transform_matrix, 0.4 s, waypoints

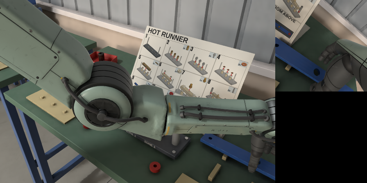R 770 -5 50, 0 0 -100, 79 61 0, 73, tips 19 10 149, 30 102 150, 8 102 150, -13 48 79. Base. Camera 341 -407 597, 16 81 -56, 98 -20 -1
matrix: -0.613 0.790 -0.002 0.770 0.790 0.613 0.003 -0.005 0.004 0.000 -1.000 0.050; gripper: 0.073; thumb: 0.019 0.010 0.149; index: 0.030 0.102 0.150; middle: 0.008 0.102 0.150; ring: -0.013 0.048 0.079
base: 0.000 0.000 0.000

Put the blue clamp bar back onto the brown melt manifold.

matrix: -0.613 0.790 -0.002 0.771 0.790 0.613 0.003 -0.003 0.003 0.000 -1.000 0.049; middle: 0.009 0.102 0.150
